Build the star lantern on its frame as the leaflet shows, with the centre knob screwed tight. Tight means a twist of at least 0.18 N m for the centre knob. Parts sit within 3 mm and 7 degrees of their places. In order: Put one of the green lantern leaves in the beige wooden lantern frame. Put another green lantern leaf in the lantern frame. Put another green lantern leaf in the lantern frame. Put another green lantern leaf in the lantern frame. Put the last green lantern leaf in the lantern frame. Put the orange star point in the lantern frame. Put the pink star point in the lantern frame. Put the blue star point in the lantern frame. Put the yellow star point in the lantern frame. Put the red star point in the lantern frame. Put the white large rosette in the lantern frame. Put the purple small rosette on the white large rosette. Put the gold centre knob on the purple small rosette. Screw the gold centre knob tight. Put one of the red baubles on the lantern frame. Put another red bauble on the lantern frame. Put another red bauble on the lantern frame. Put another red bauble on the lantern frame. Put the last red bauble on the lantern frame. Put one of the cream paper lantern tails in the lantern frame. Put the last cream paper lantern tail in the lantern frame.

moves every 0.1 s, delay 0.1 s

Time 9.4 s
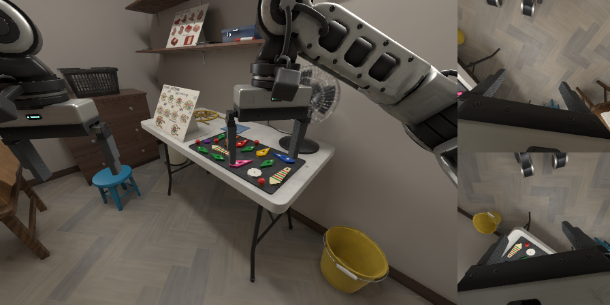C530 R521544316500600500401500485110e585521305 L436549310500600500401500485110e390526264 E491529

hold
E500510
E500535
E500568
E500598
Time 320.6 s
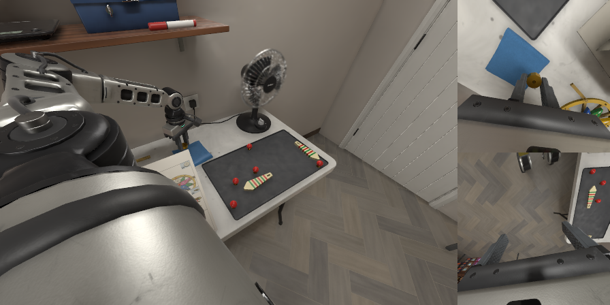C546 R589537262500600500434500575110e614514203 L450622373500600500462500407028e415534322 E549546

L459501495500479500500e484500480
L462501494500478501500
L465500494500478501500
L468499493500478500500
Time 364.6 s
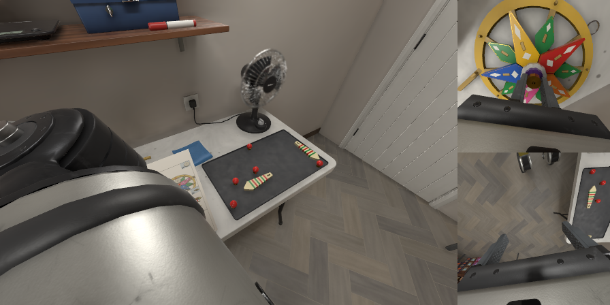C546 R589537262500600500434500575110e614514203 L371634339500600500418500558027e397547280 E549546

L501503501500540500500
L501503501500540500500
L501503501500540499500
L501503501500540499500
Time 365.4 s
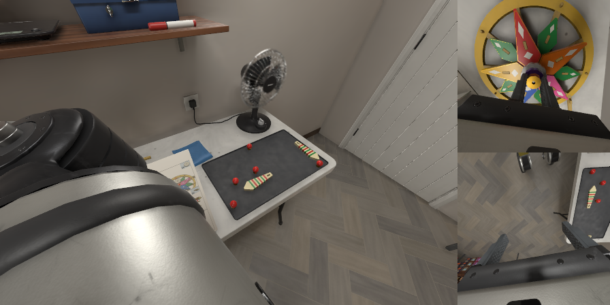C546 R589537262500600500434500575110e614514203 L371634339500600500516500599027e397547280 E549546

L501503500500532499500
L501503500500525499500
L501503500500519500500
L501503500500512500500
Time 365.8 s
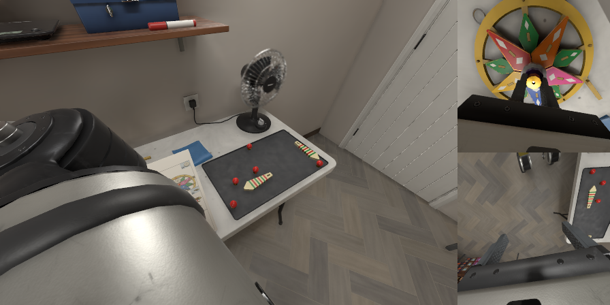C546 R589537262500600500434500575110e614514203 L371634339500600500558500582027e397547280 E549546

hold
hold
L500500500500500500515
L500500500500500500513
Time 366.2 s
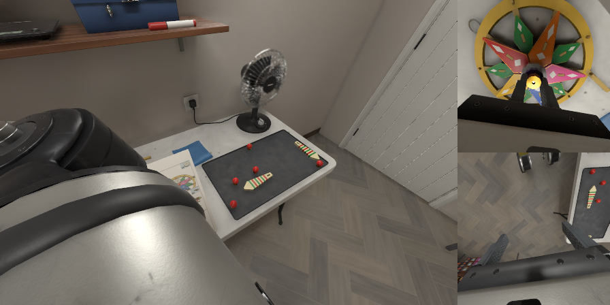C546 R589537262500600500434500575110e614514203 L371634339500600500561500579028e397547280 E549546

hold
hold
L500500500500499500500
L501500500500495500500
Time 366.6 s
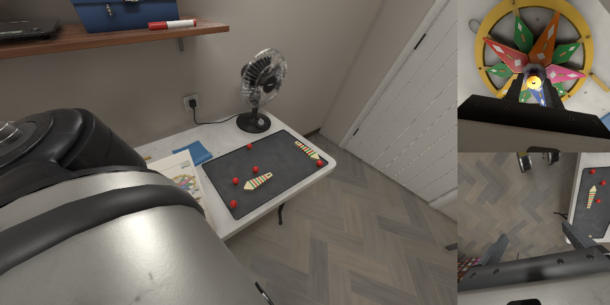C546 R589537262500600500434500575110e614514203 L371634339500600500560500580040e397547280 E549546

L502499500500490499500
L501499500500485500500
L500499500500479500500
L499500500500468500500
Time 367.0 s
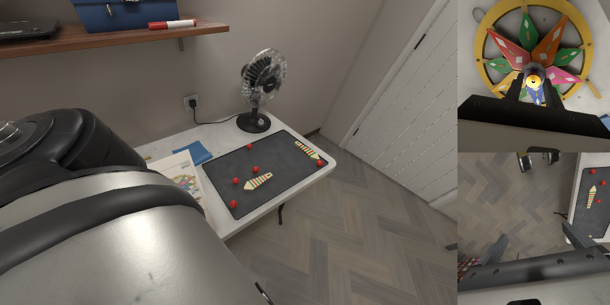C546 R589537262500600500434500575110e614514203 L371633339500600500536500593040e397547279 E549546

L499501500500457500500
L500501500500451500500
L501501500500450500500
L500500500500450500500
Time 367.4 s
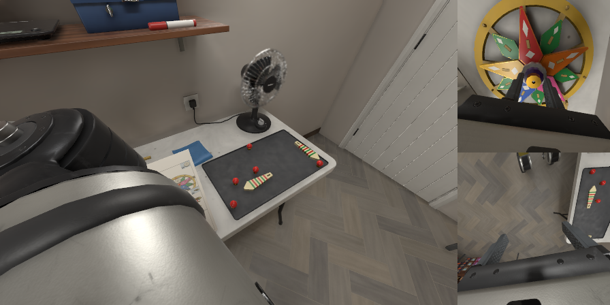C546 R589537262500600500434500575110e614514203 L371634339500600500465500593040e397547279 E549546

L500500500499450500500
L500499500499450500500
L500499500500450500500
L500500500500450500500
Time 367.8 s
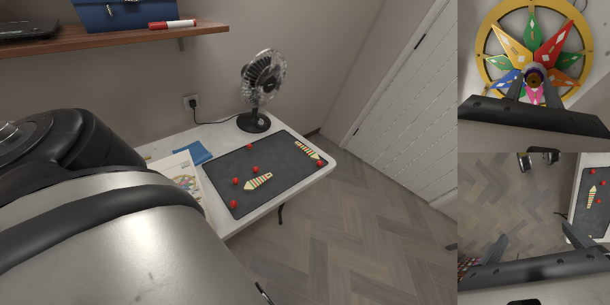C546 R589537262500600500434500575110e614514203 L371634339500600500415501552040e397547279 E549546

L500500500500450500500
L500500500500450500500
L500500500499451500500
L500501500499451500500
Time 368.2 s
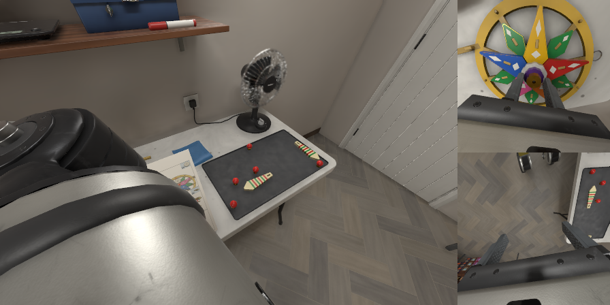C546 R589537262500600500434500575110e614514203 L371634339501600499404500471040e397547280 E549546

L500501500500450501500
L500500500500450501500
L500500499500450500500
L500500500500450500500
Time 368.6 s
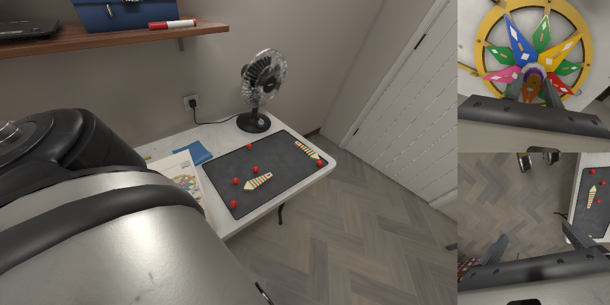C546 R589537262500600500434500575110e614514203 L371634338500600500451500413040e397547279 E549546

L500500500500450500500
L500500500500450500500
L500500500500450500500
L500500500500450500500
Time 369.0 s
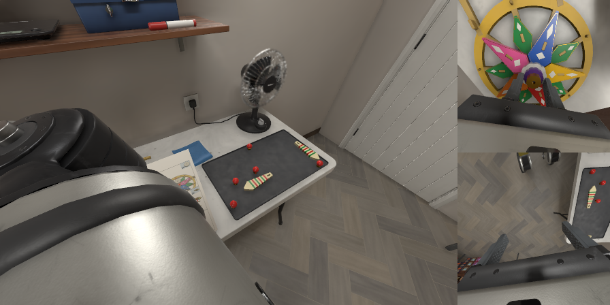C546 R589537262500600500434500575110e614514203 L371634339500600500515500401040e397547279 E549546

L500500500500450500500
L500499500500450500500
L500499500499452500500
L501500500499458500500
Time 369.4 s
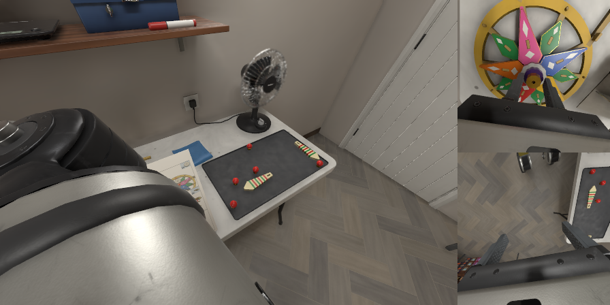C546 R589537262500600500434500575110e614514203 L371634339501600499578499437040e397547280 E549546

L501500500500466501500
L500500500500480501500
L499500500500493500500
L500500500
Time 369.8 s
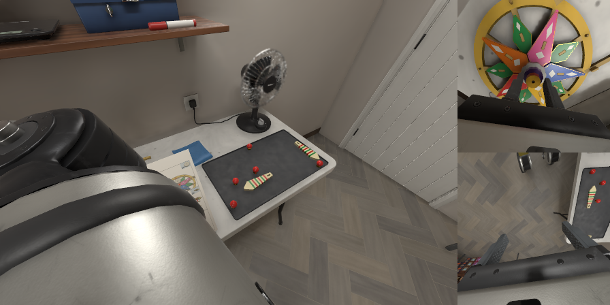C546 R589537262500600500434500575110e614514203 L371634339501600499594499466040e397547280 E549546

hold
L500500500500500500460
L500500500
hold
hold
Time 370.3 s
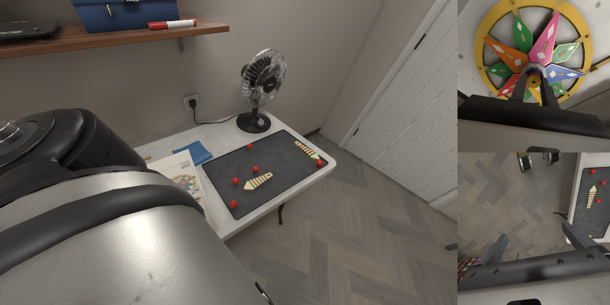C546 R589537262500600500434500575110e614514203 L371634339500600499594499466028e397547280 E549546

L500502500
L500503500
L500504500
L500505500
L500505500500501500500
L500504500500506500500
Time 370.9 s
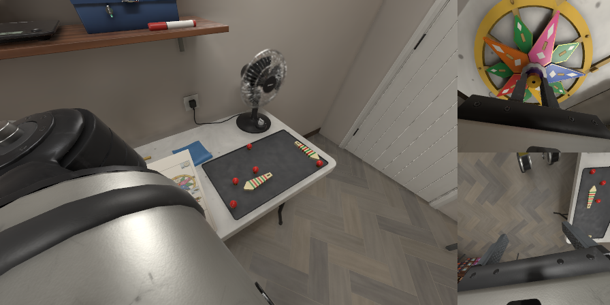C546 R589537262500600500434500575110e613515203 L371634339500600500594500466028e397547280 E549546

L500504500500512500500
L500504500500519500500
L500505500500525500500
L500504500500531500500
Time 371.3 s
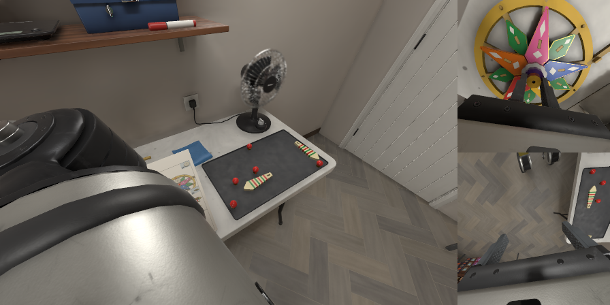C546 R589537262500600500434500575110e613515203 L371634339500600500578500437028e397547280 E549546

L500504500500537500500
L500504500500539499500
L500505500500539499500
L500504500500540500500
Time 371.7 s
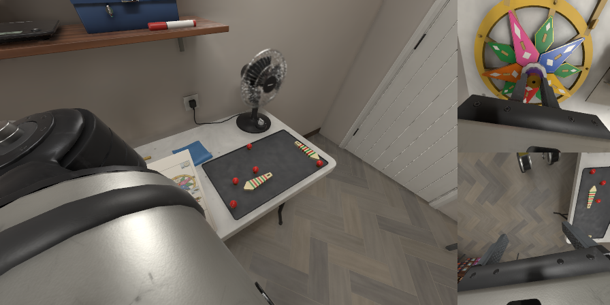C546 R589537262500600500434500575110e613515203 L371634339500600500532500405028e397547280 E549546

L500504500500540500500
L500504500500540500500
L500504500500538499500
L500504500500529499500
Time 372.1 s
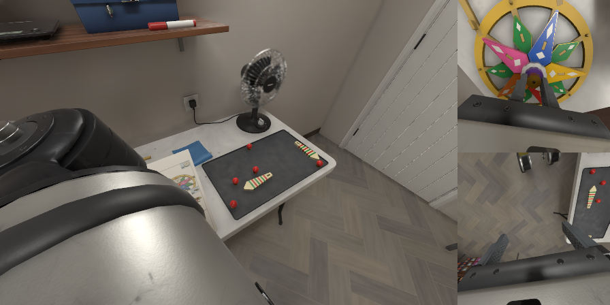C546 R589537262500600500434500575110e614514203 L371634339501600500476500403027e397547280 E549546

L500504500500519500500
L500504500500515500500
L500504500500514500500
L500504500500513500500
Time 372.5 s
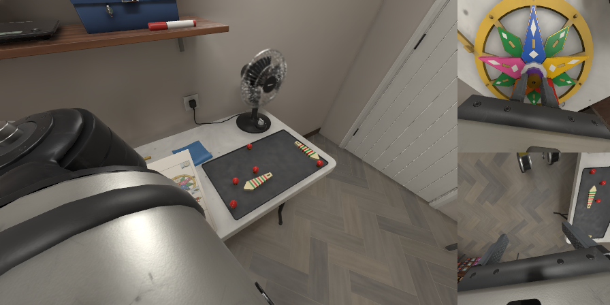C546 R589537262500600500434500575110e613514203 L371634339500600500458500409026e397547280 E549546

L500501500500497500500
hold
hold
hold
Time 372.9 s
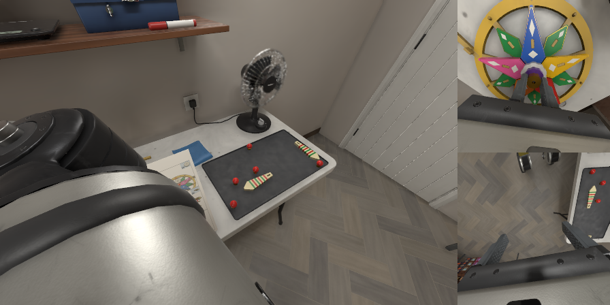C546 R589537262500600500434500575110e614514203 L371634339500600500460500408026e397547279 E549546

hold
L500501500500499500515
L500501500500499500510
L500500501500500500500
hold
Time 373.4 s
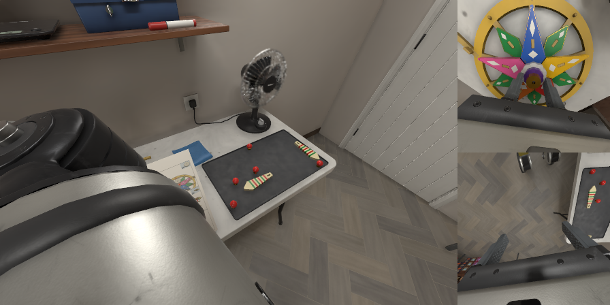C546 R589537262500600500434500575110e614514203 L371634339500600500461500408036e397547280 E549546

L500500500500498500500
L500501499500492500500
L500501499500487500500
L500500500500485500500
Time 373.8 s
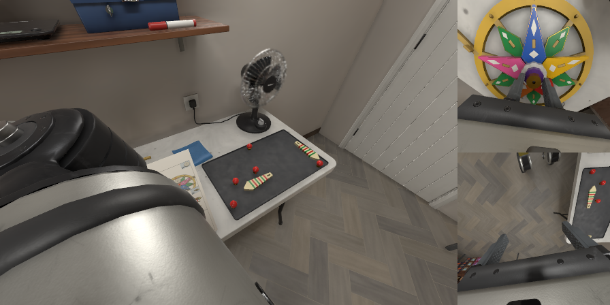C546 R589537262500600500434500575110e614514203 L371634338501600500471500404036e397547279 E549546

L500500500500486500500
L500500500500492500500
hold
hold
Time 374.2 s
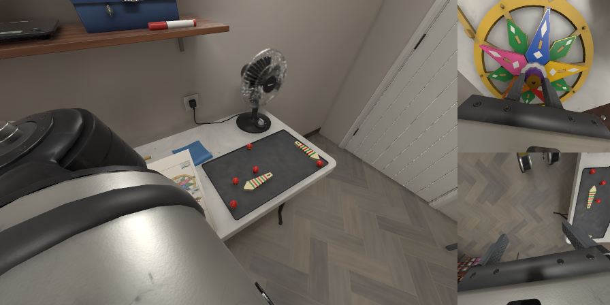C546 R589537262500600500434500575110e614514203 L371634338501600500483500401036e397547279 E549546

L500500500500500500464
hold
hold
hold
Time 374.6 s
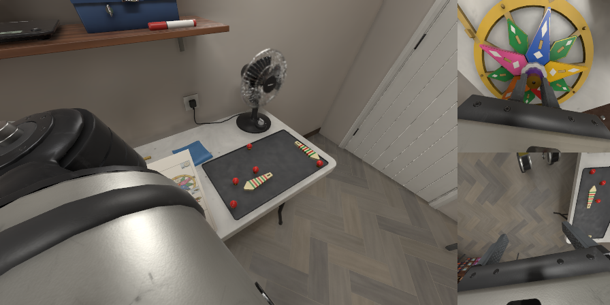C546 R589537262500600500434500575110e614514203 L371634339501600500483500401028e397547279 E549546

hold
hold
hold
L500502500
L500503500
L500504500
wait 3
L500503500500501500500
L500503500500503500500
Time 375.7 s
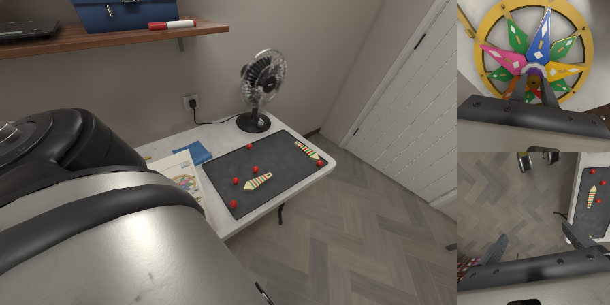C546 R589537262500600500434500575110e613515203 L371634339501600500483500401028e397547280 E549546

L500503500500504500500
L500504500500504500500
L500504500500503500500
L500503500500503500500
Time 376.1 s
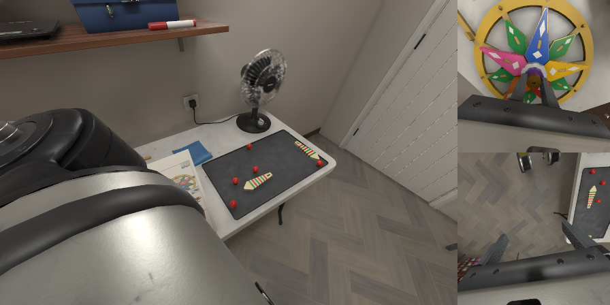C546 R589537262500600500434500575110e613514203 L371634339500600500478500402028e397547280 E549546

L500503500500503500500
hold
L500504500500502500500
hold
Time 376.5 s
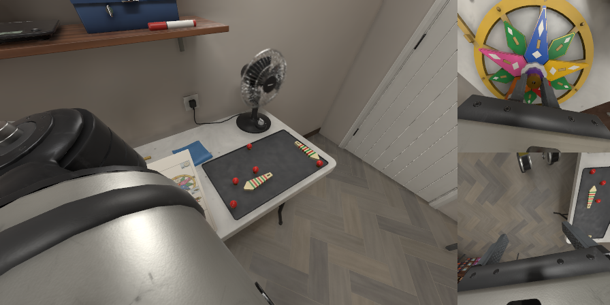C546 R589537262500600500434500575110e613514203 L371634339500600500476500403028e397547280 E549546

hold
L500503500500502500500
L500503500500503500500
L500503500500503500500
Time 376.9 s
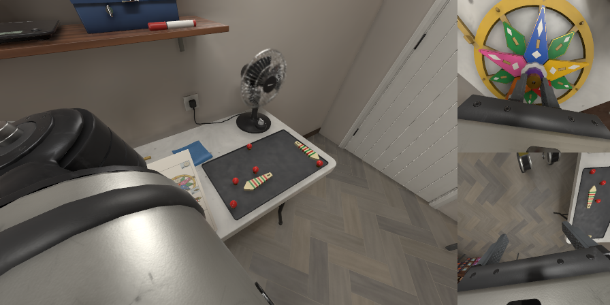C546 R589537262500600500434500575110e614514203 L371634339500600500474500404028e397547280 E549546

L500504500500503500500
L500504500500504500500
L500503500
hold
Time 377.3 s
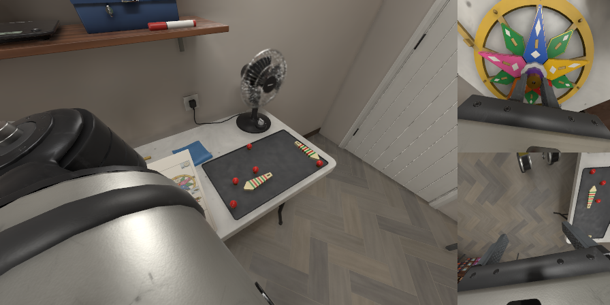C546 R589537262500600500434500575110e614514203 L371634339500600500470500405028e397547280 E549546

L500503500500502500500
L500504500
hold
L500503500499502499500
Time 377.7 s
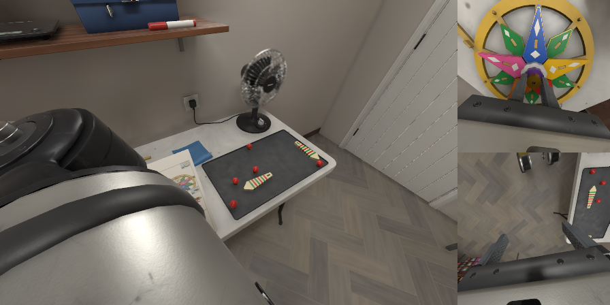C546 R589537262500600500434500575110e613514203 L371634339500600500469500405028e397547280 E549546

L500503500499503499500
L500504500500503500500
L500504500500503501500
L500503500500504500500
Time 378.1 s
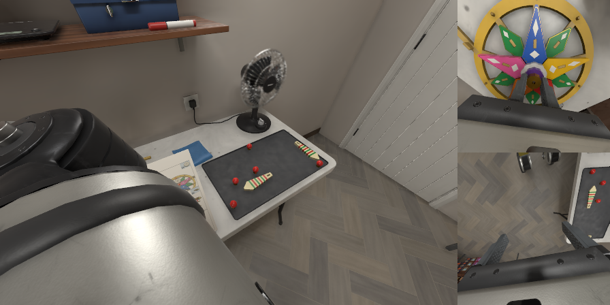C546 R589537262500600500434500575110e613514203 L371634339500600500465500406028e397547280 E549546

L500503500500504500500
L500503500500503500500
L500504500500503500500
L500504500500503500500
